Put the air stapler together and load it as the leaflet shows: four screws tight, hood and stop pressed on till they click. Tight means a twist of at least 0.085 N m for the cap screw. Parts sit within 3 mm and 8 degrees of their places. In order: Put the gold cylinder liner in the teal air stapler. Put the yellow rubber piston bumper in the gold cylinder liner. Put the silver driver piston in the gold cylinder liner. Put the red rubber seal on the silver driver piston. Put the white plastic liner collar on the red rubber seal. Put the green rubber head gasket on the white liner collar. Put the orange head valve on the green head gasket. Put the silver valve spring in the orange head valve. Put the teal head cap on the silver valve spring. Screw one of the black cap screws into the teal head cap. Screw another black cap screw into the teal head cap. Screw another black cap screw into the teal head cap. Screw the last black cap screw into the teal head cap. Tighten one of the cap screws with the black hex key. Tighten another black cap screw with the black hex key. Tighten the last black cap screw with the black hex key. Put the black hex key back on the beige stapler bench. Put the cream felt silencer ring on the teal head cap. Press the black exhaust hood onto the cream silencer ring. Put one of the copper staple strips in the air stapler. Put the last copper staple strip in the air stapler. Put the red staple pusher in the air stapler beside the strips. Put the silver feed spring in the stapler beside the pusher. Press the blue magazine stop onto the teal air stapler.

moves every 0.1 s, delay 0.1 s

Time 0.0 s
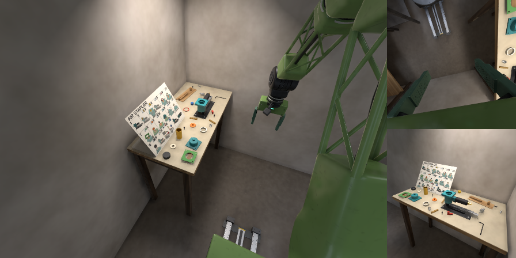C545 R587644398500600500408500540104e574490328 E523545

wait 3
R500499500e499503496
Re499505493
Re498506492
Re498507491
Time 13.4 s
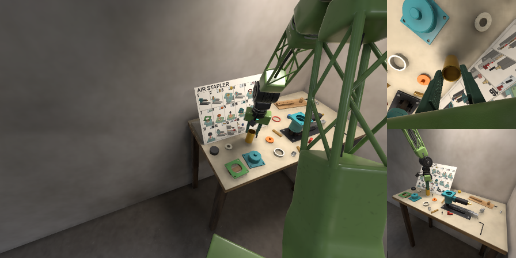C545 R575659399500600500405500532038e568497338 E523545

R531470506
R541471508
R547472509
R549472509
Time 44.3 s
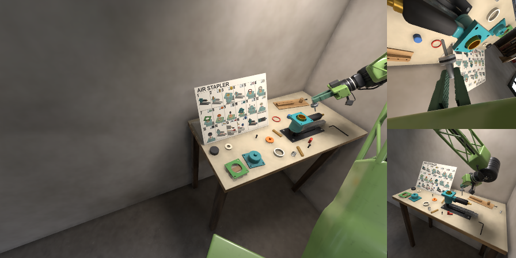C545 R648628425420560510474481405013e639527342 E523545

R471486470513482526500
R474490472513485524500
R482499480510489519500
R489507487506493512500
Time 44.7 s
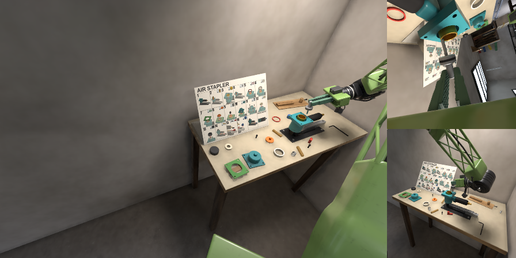C545 R637623414405532499499494400013e641530344 E523545

R495514494503496506500
R498517498
R500514500500500501500
R500509500
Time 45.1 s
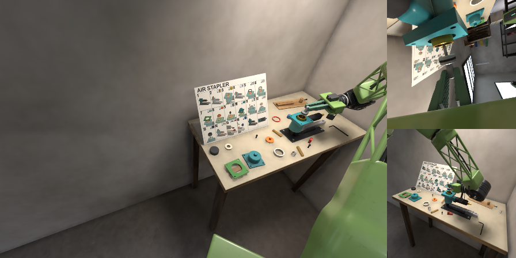C545 R634628411402521494506500400013e643536347 E523545

R500504500
hold
hold
hold
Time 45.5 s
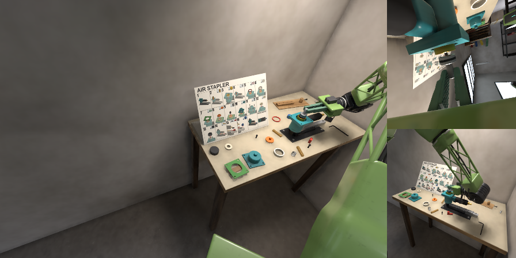C545 R634630411402521495505500400013e644537348 E523545

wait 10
R500501500
R500502500
R500503500
R500504500
R500504500
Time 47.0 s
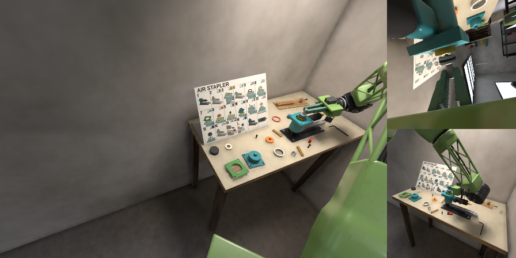C545 R634631411402520495505500400013e644538349 E523545

R500503500
R500502500
hold
hold
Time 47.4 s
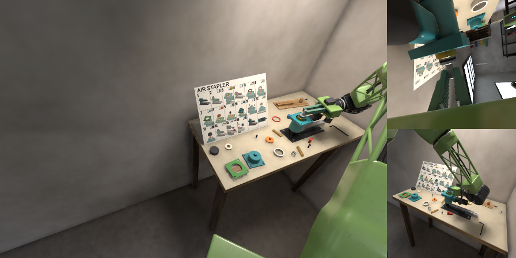C545 R634632411402520495505500400013e644539349 E523545

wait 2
R500502500
R500505500
R500509500
R500511500
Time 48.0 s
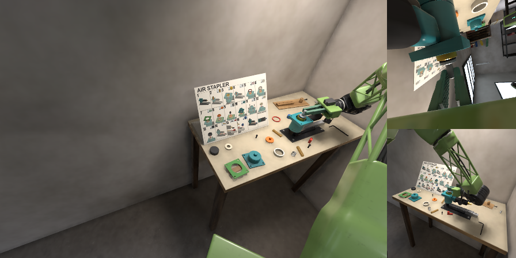C545 R634634411402520495505500400013e645540350 E523545

R500510500
R500507500
hold
hold
